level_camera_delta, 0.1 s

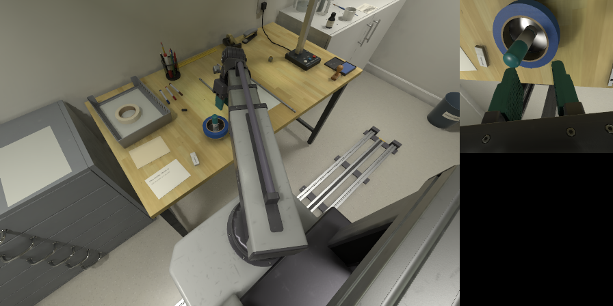R -25 574 605, -20 97 -16, 76 26 60, 35. Base. Camera 724, 0 84 54, 100 0 0

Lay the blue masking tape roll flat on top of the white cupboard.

R500521500
